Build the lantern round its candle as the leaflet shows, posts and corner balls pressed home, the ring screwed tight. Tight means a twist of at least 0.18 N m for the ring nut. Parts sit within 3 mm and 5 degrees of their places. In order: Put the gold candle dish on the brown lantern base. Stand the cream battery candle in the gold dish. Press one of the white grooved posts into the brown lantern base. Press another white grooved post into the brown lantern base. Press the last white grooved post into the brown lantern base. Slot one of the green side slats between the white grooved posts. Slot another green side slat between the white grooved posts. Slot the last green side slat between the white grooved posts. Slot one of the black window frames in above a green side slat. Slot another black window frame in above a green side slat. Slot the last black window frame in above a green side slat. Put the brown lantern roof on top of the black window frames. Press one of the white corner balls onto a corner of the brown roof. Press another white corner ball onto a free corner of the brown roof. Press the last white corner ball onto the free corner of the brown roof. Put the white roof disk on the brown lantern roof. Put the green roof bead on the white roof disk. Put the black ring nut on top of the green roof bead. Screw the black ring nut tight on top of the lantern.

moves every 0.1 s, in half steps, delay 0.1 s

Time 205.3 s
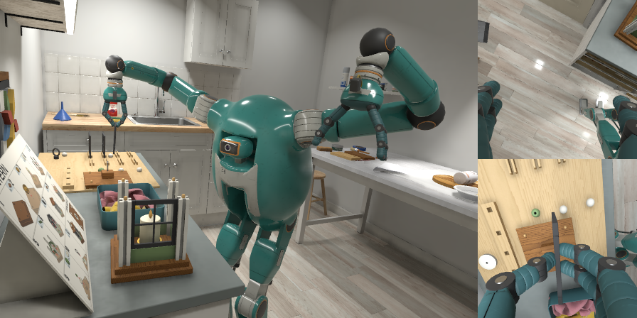C514 R376555576502600500595498530000t500491645i512508646m488508647e411510637 L561531424481595477422500562126t500575645i512426647m488426647e627511472

R539480390500506498500
R537480390500506498500
R535478393500506498500
R537478390498506498500e459484408
R537478390498506500500
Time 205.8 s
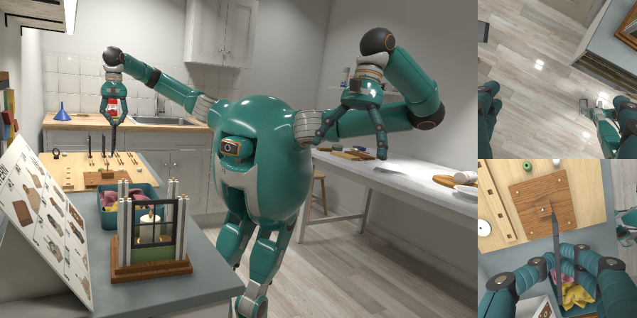C514 R387549546503600501597497525000t500491645i512508646m488508647e398507615 L561531424481595477421500562126t500575645i512426647m488426647e627511473

R539478390500506500500
R539480390500506498500
R537478390498506498500
R537476390498506500500
R537478390500504500500e508478390
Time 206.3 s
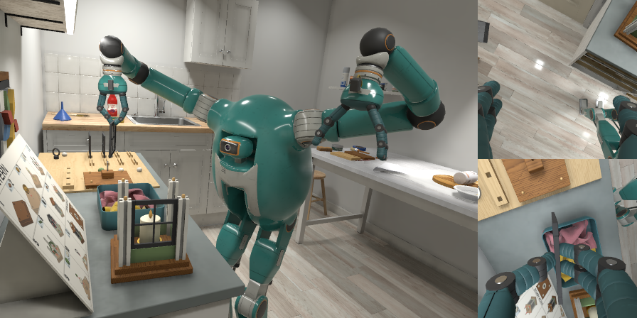C514 R397543516504600500598496519000t500491645i512508646m488508647e393503585 L561531424481595477421500562126t500575645i512426647m488426647e627511473

R535478393500504500500
R535478391498506500500
R537480390500506500500
R537480392500506500500
R534478397498504500500
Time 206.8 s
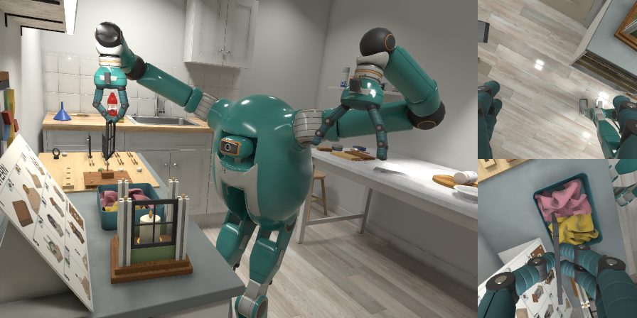C514 R407537486504600501599496514000t500491645i512508646m488509647e401499554 L561531424481595477421500562126t500575645i512426647m488426647e627510473

R530482414498504500500
R523486434498504500500
R514492458
R507496476
R502498489
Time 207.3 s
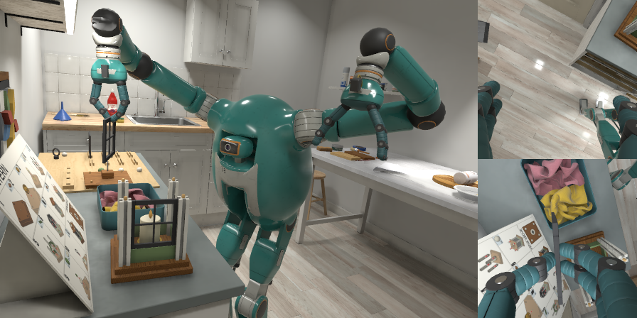C514 R413534467504600500599496511000t500491645i512508646m488509647e411498538 L561531424481595477421500562126t500575645i512426647m488426647e627510473

hold
R500498500
hold
B501500501
B504501510
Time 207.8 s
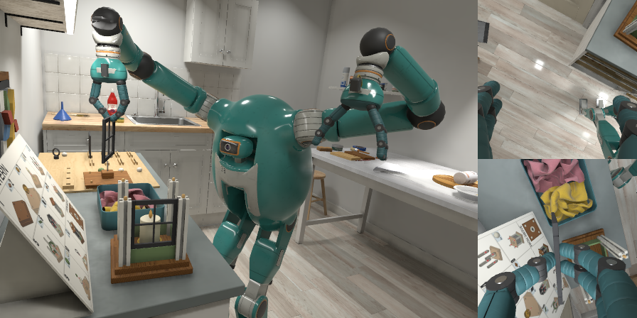C514 R414533466504600500599496511000t500491645i512508646m488509647e411498537 L561531424481595477421500562126t500575645i512426647m488426647e627510473

B510502527
B517504544
B521505556
B523505560
B521505556
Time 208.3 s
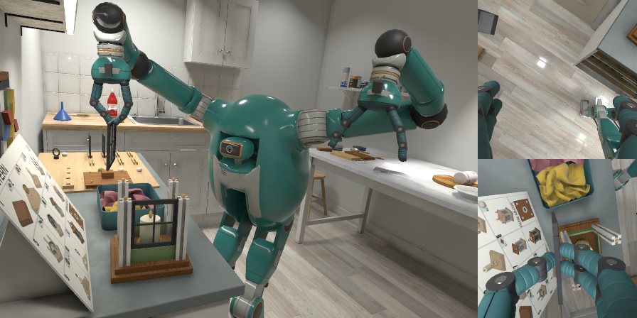C514 R424533444504600500597496525000t500491645i512508646m488509647e413498511 L576531424485595474413500550126t500575645i512426647m488426647e636511483

B517504546
B511502530
hold
hold
hold
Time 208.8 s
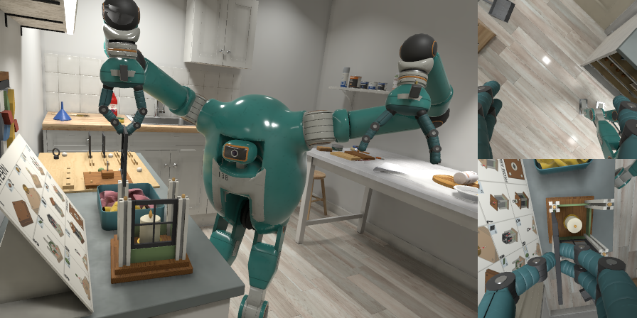C514 R436533427504600501593496537000t500491645i512508646m488509647e416498496 L589531425488595473408500539126t500575645i512426647m488426647e641511489

hold
R502502498
hold
hold
hold
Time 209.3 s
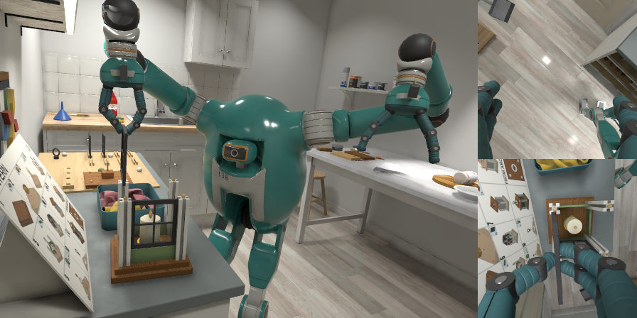C514 R436533428504600501593496537000t500491645i512508646m488509647e415498496 L589531425488595473408500540126t500575645i512426647m488426647e641510489

R500500500
R500506500498500498500
R500510502
R499510504498502498500
R501512504497502496500
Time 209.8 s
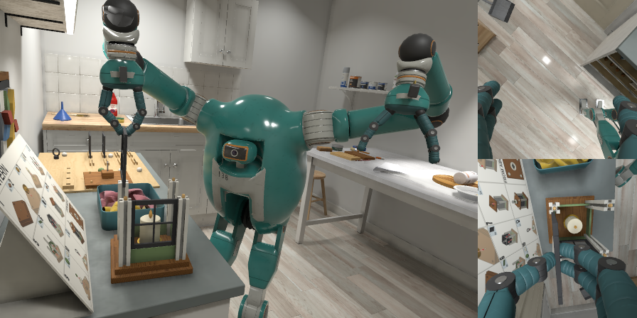C514 R436535428505600500593496537000t500491645i512508646m488509647e413498497 L589531425488595473408500540126t500575645i512426647m488426647e641510489

R500512502497500496500
R500512502497500496500
R500510502497500496500
R499510504495500497500
R499510504
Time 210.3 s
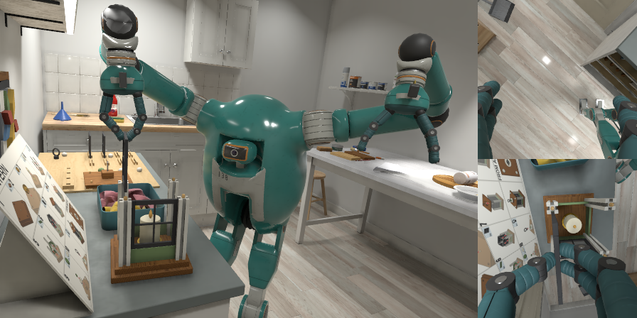C514 R436538428508600497593494536000t500491645i512508646m488509647e409500499 L589531425488595473408500540126t500575645i512426647m488426647e641510489

R500512502t500519490m500483491
R500512498
R500508500
R498504502
R498502500502502500500
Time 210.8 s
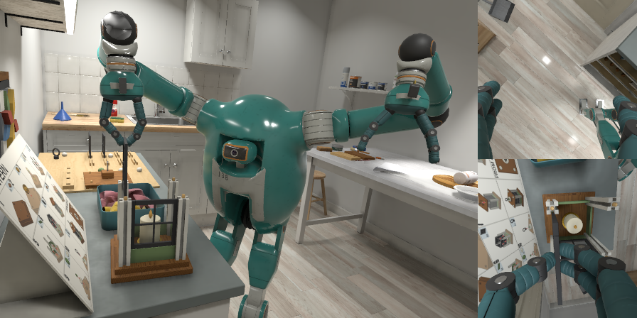C514 R436541429508600496593494536000t500491645i512508646m488508646e408501500 L589531425488595473408500540126t500575645i512426647m488426647e641510489

R501504496507500503500
R505506493507500505500
R505508493505500503500
R501508496
R500506498502500500500
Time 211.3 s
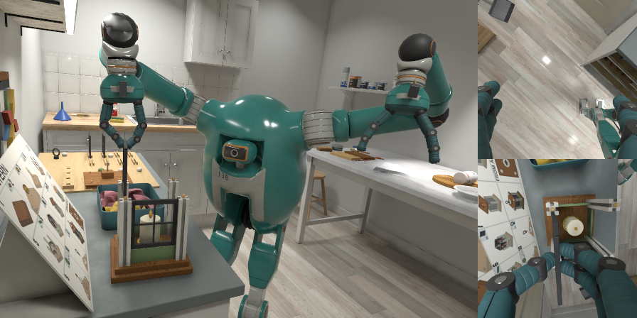C514 R436542428506600500593494535000t500491645i512508646m488508646e411502497 L589531425488595473408500539126t500575645i512426647m488426647e641510489

hold
R502500500
hold
R500502500
R500512500
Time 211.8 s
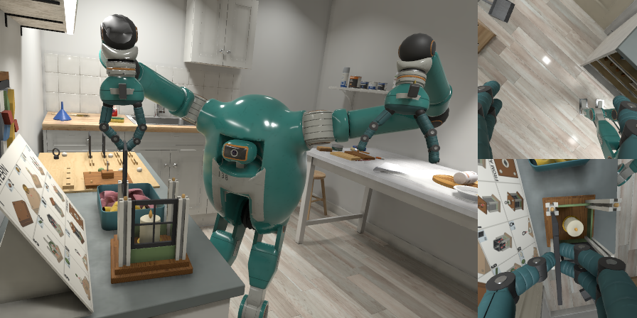C514 R436543428506600501593494535000t500491645i512508646m488508646e411502497 L589531425488595473408500540126t500575645i512426647m488426647e641510489

R500526500
R500544500
R498558500
R498562500
R500562500
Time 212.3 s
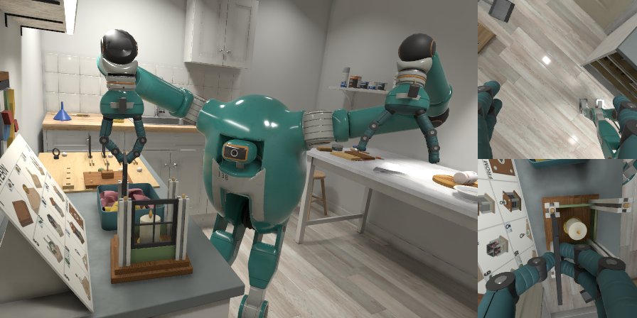C514 R436555428506600501593494535000t500491645i512508646m488508646e408508497 L589531425488595473408500540126t500575645i512426647m488426647e641510489

R500562500
R500558500
R500546500
R500530500
R500514500
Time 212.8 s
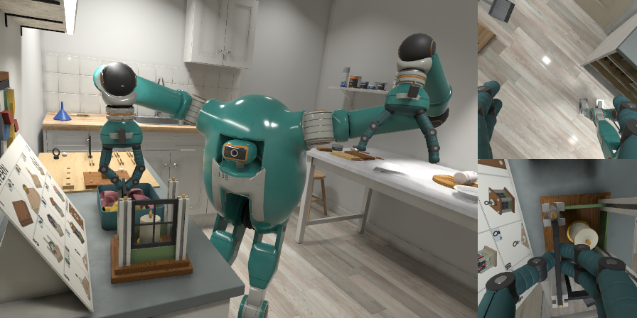C514 R436568428506600501593494535000t500491645i512508646m488508646e405514497 L589531425488595473408500540126t500575645i512426647m488426647e641510489

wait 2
Rt500514494i500488495m500488495
R500498500t500504499i500496499m500497499
R500496500t500499500i500501500m500501500
R500494500t500498500i500502500m500502500
R500488500t500497499i500503499m500503499
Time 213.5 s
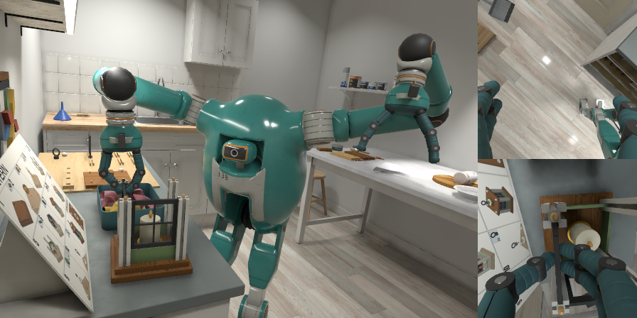C514 R436569428506600501593494535004t500489646i512510647m488510647e405514497 L589531425488595473408500540126t500575645i512426647m488426647e641510489

R498478502t500496499i500505499m500504499
R494464509t500491500i500509500m500508500
R484454524500498500500t500493500
R465464550500496500500i500505500
R445480572500496502500
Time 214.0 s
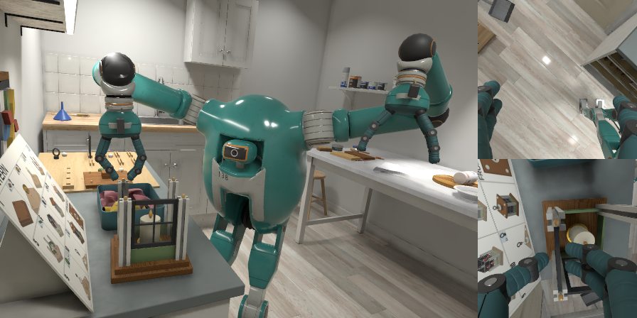C514 R432560433506600500593494537021t500481645i512519647m488518647e401510502 L589531425488595473408500540126t500575645i512426647m488426647e641510489

R434496589500494502500
R432504595500494500500
R432510595500494500500
R433510593500494500500e453500601
R433512593502494502500e464494603
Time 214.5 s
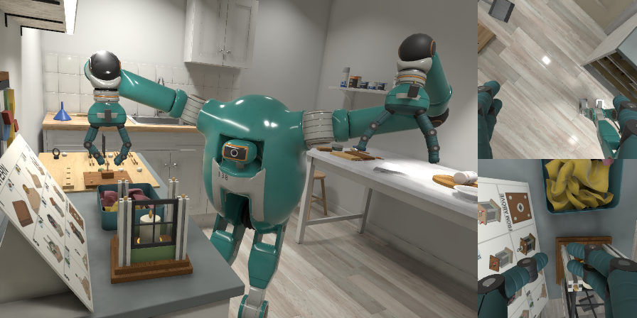C514 R412561461505600500591496542021t500480645i512519646m488519647e385509528 L589531425488595473408500540126t500575645i512426647m488426647e641511489

R435512593502494502500
R434510595500494500500
R432510595500494500500
R432512595500494502500
R435512593502494502500
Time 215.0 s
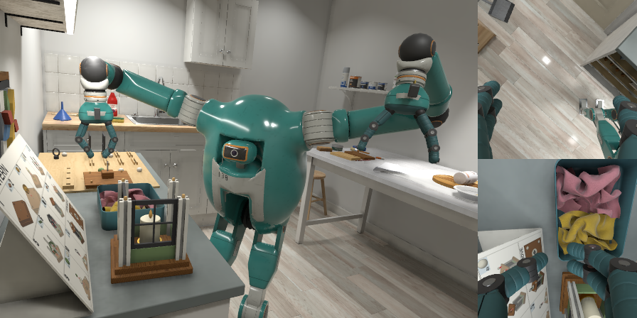C514 R396564485504600500588497547021t500480645i512519646m488519647e380510558 L589531425488595473408500540126t500575645i512426647m488426647e641511489

R435510593502494502500
R433510593500494502500
R433512593500494500500
R434512595500494500500
R434510595500494502500
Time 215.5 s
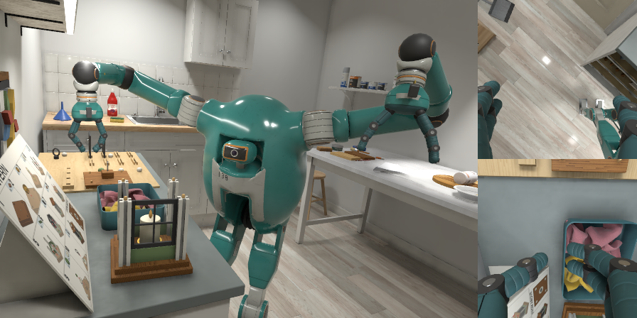C514 R378567511504600500585497552021t500480645i512519646m488519647e386509585 L589531425488595473408500540126t500575645i512426647m488426647e641511489

R433508593500494502500
R432510595500494502500e533502563
R432512595500494502500e531506555
R431512593500492502500e530502545
R431512593e528500537
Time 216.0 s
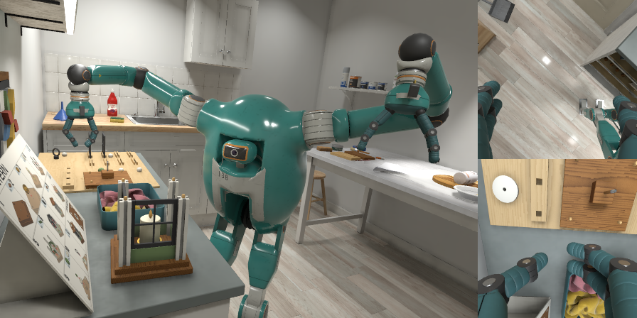C514 R359570537503600500582498557021t500480645i512519646m488519647e395509601 L589531425488595473408500540126t500575645i512426647m488426647e641511489

R433510593500494502500e522502530
R433510593500492502500e517502523
R431510593500494502500e514502518
R433512593500494502500e508504511
R434512595500494502500e503506504
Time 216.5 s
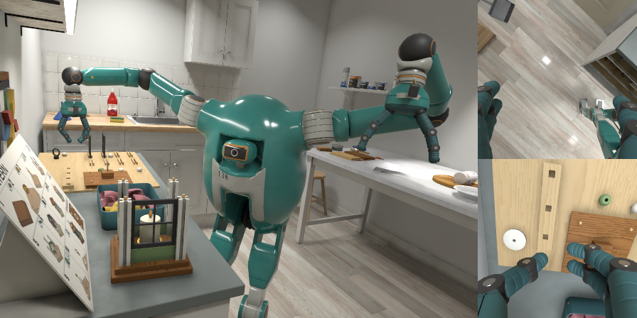C514 R341573562502600499579499562021t500480645i512519646m488519647e400510607 L589531425488595473408500540126t500575645i512426647m488426647e641510489

R431510593501494504500e495506497
R433508591501494504500e485506489
R437508584500494502500e482506483
R447508572500494502500e479508478
R459506557e482508479
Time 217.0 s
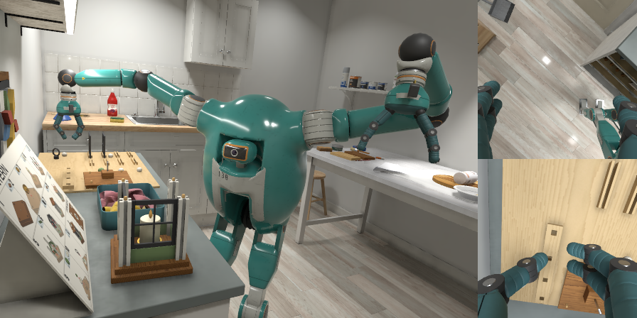C514 R323575586501600499575500566021t500480645i512519646m488519647e396512603 L589531425488595473408500540126t500575645i512426647m488426647e641510489

R473504538502498502500
R484502522
R494502509
hold
hold
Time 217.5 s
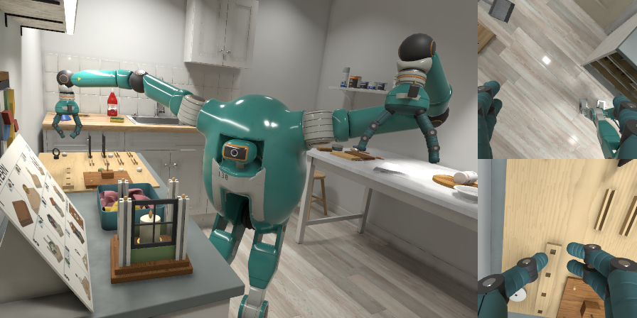C514 R320576592500600500575500566021t500480645i512519646m488519647e394513601 L589531425488595473408500540126t500575645i512426647m488426647e641510489

B500500499
B497496490
B492488473
B486481456
B482476444
B480474440
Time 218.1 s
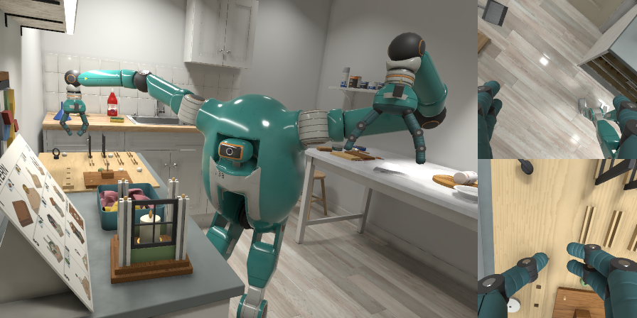C514 R321576617500600500581500559022t500480645i512519646m488519647e397513623 L574531424485596474412499548126t500575645i512426647m488426647e629510483

B482476443
B485480453
B490487468
R499498496500498500500 B496495487
hold
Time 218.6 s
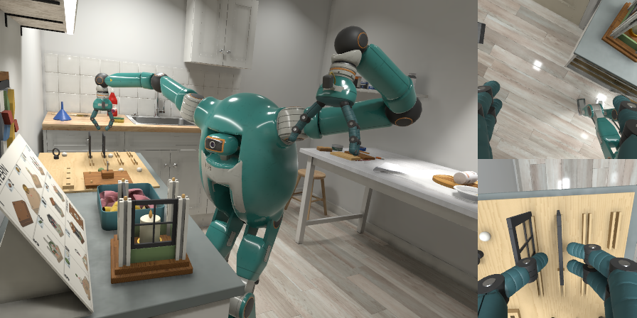C514 R331576662500600499590500544022t500480645i512519646m488519647e405513650 L546531430481595477422500563126t500575645i512426647m488426647e613510477

hold
hold
hold
hold
hold
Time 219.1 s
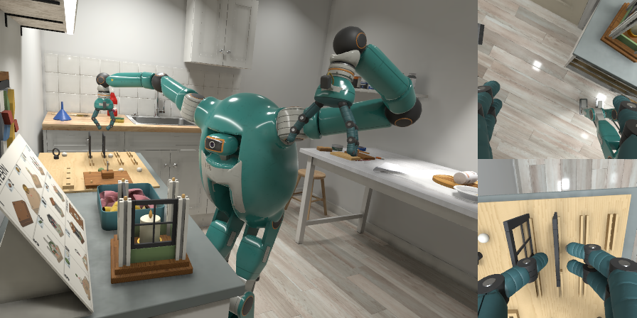C514 R330576661500600500589500545022t500480645i512519646m488519647e404513649 L546531429481595477422500562126t500575645i512426647m488426647e613510477

hold
hold
hold
R500500498
R499500496
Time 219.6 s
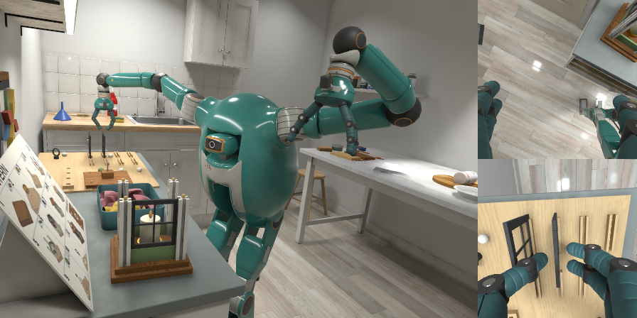C514 R330576661500600500589500545022t500480645i512519646m488519647e404513649 L546531429481595477422500562126t500575645i512426647m488426647e613510477

R497504496
R497508496
hold
hold
hold
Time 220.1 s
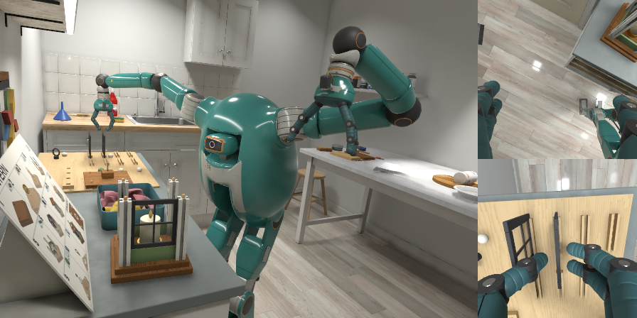C514 R330577660500600500589500545022t500480645i512519646m488519647e404513649 L546531429481595477422500562126t500575645i512426647m488426647e613510477

R500506500
R500514500
R500522500
R502528500
R500524500
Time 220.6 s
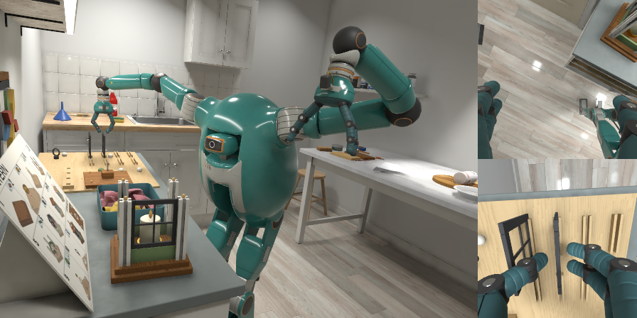C514 R330582660500600500589500545022t500480645i512519646m488519647e404513649 L546531429481595477422500562126t500575645i512426647m488426647e613510477

R500518500
hold
hold
hold
Rt500504500i500496500m500495500
hold
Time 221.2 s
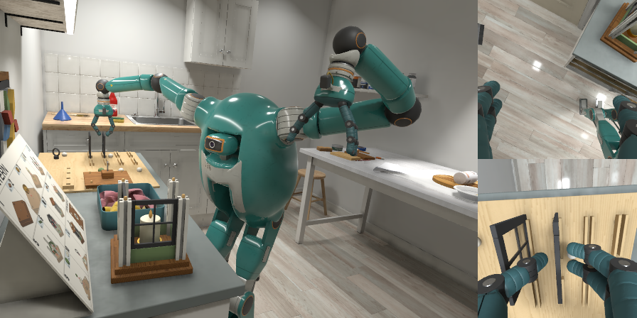C514 R330584660500600500589500545020t500481645i512519646m488518647e403514649 L546531429481595477422500562126t500575645i512426647m488426647e613510477

Rt500504500i500496500m500495500
Rt500504500i500496500m500495500
Rt500504500i500496500m500495500
Rt500504500i500496500m500495500
Rt500504500i500496500m500495500
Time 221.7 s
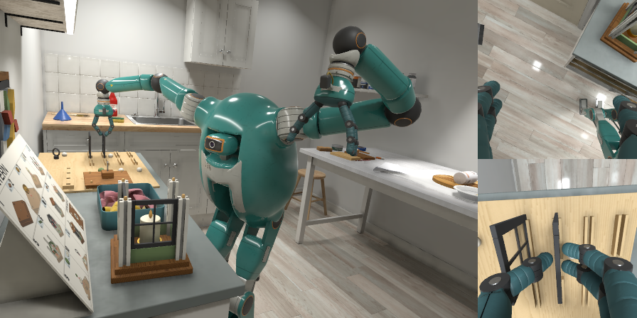C514 R330584660500600500589500545007t500487645i512512646m488510647e403514649 L546531429481595477422500562126t500575645i512426647m488426647e613510477

Rt500504500i500496500m500495500
Rt500499500i500496500m500499499
Ri500495500
Ri500495500m500500499
Rt500505499i500498499m500496499
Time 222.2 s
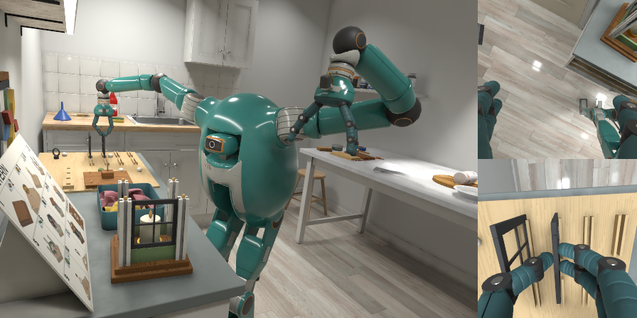C514 R330584660500600500589500545005t500486646i512508647m488509646e403514649 L546531429481595477422500562126t500575645i512426647m488426647e613510477

R500496500t500513495i500494497m500491497
R500488500t500520490i500488493m500485493
R502472498t500521489i500485492m500484492
R504454489m500483492
R511450465
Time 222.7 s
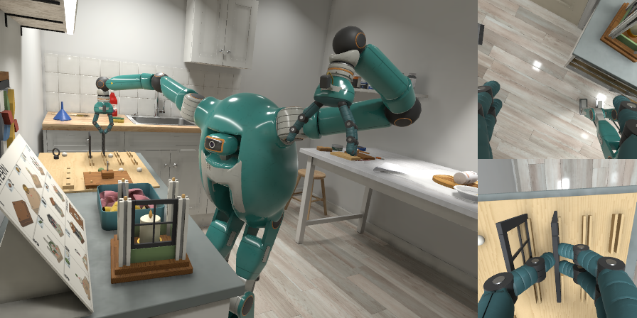C514 R331578659500600500589500545000t500490645i512507646m488507646e405512649 L546531429481595477422500562126t500575645i512426647m488426647e613510477

R524460436e528490519
R534470414e531492520
R537476401500502500500e526492515
R540478396e518492511
R544480395500502498500e509494504
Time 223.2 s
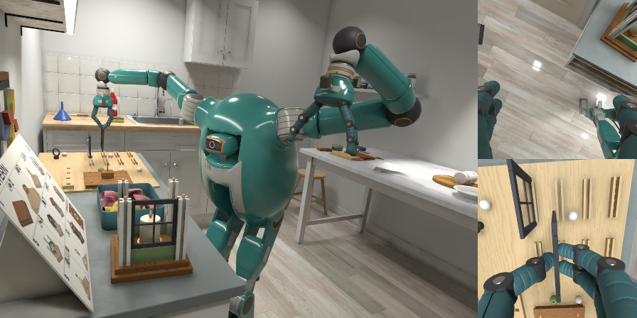C514 R339569636499600501590500544000t500490645i512507646m488507646e412510654 L546531429481595477422500562126t500575645i512426647m488426647e613510477

R546480397e504496501
R546482397e497496496
R545480399500502498500e490496492
R547480399e483498487
R549480398e476500484
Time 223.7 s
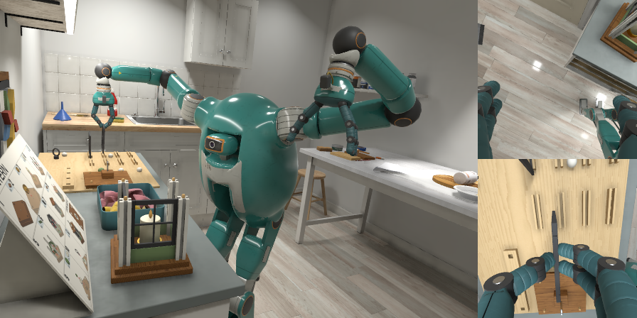C514 R352564608500600502590499543000t500490645i512507646m488507646e411509653 L546531429481595477422500562126t500575645i512426647m488426647e613511477

R551480400e472500481
R551480400498502498500
R551480400
R556480401499502496500
R558480403
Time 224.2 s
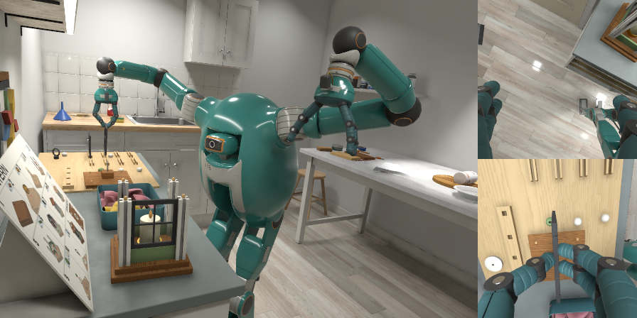C514 R366558580501600501591499542000t500490645i512507646m488507646e401508645 L546531429481595477422500562126t500575645i512426647m488426647e613510477

R558480405
R558480403
R558480403500502498500
R560480404
R563478406500502498500
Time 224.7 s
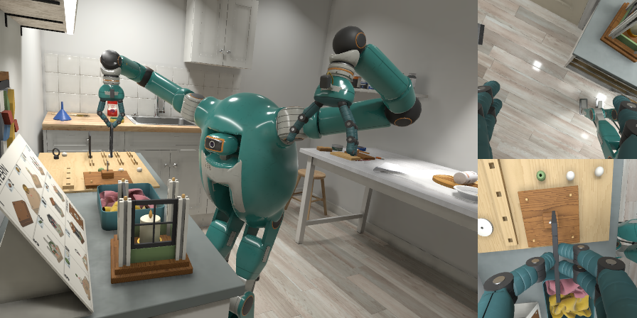C514 R383553554502600501591498541000t500490645i512507646m488507646e387508626 L546531429481595477422500562126t500575645i512426647m488426647e613510477

R565478405e460492404
R566480405
R567480407500502500500
R568480411
R568480413498502498500
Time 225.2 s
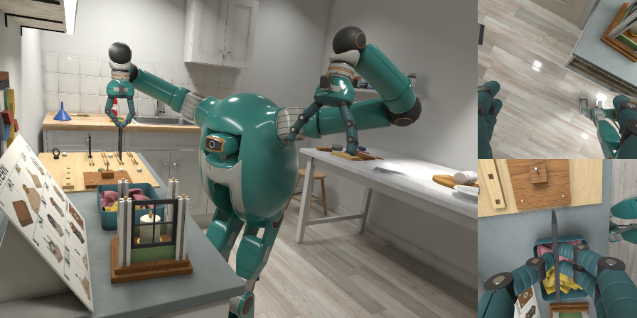C514 R401547528502600502592497540000t500490645i512507646m488507646e378506596 L546531429481595477422500562126t500575645i512426647m488426647e613510477

R568480413498502498500e507478394
R570480412
R570480412500502498500
R572480412
R572480414
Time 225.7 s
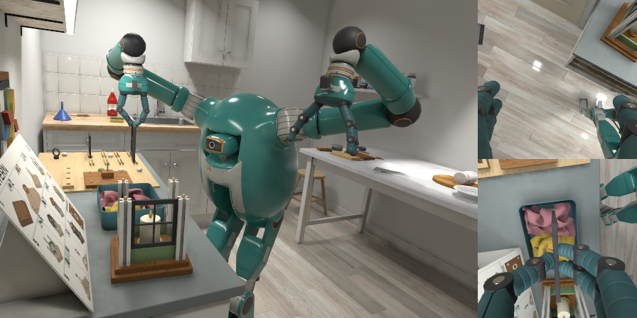C514 R420541504503600502592496538000t500490645i512507646m488507646e383500566 L546531429481595477422500562126t500575645i512426647m488426647e613511477

R575480416
R577480415498502500500t500519490i500486493m500483491
R577480417
R578480419500502498500
R576482423
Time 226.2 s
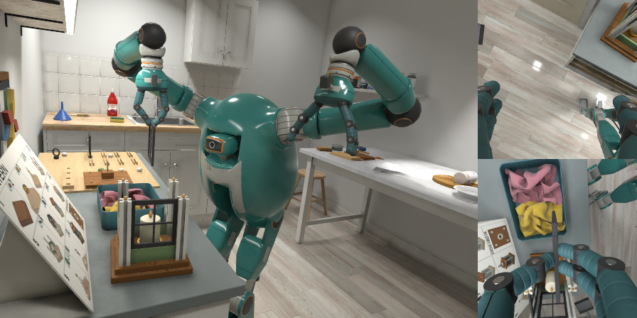C514 R441536481504600502593496537000t500490645i512507646m488507646e400496541 L546531429481595477422500562126t500575645i512426647m488426647e613511477

R570486433
R558490445
R541496461498502500500
R524498477
R512500487
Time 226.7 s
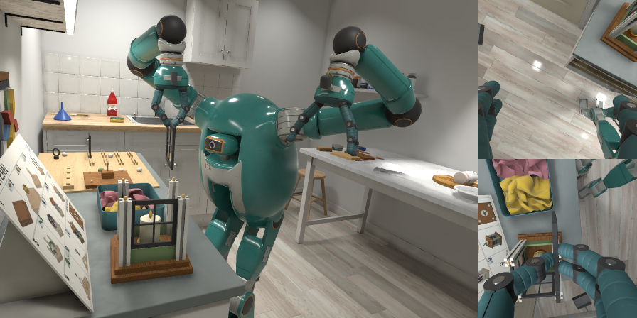C514 R455534467504600502593496536000t500490645i512507646m488507646e416495528 L546531429481595477422500562126t500575645i512426647m488426647e613511477

hold
hold
hold
B501502500
R500500500 B504508501
B507517501
